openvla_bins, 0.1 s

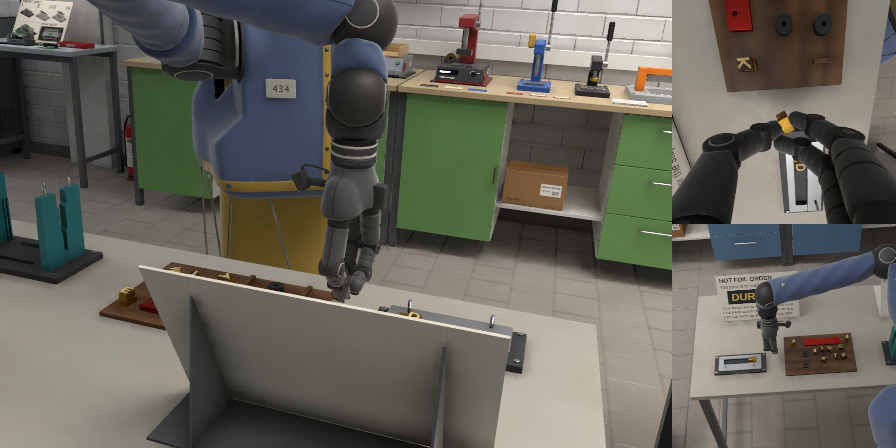R 14 83 930, -5 93 37, 43 -32 84, 0, tips 0 -14 177, 15 15 179, -15 -2 168. Base. Camera 1358, 4 -94 -35

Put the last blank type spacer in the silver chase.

141 130 125 129 161 141 1 128 128 128 128 128 128 128 128 128 128 128 128
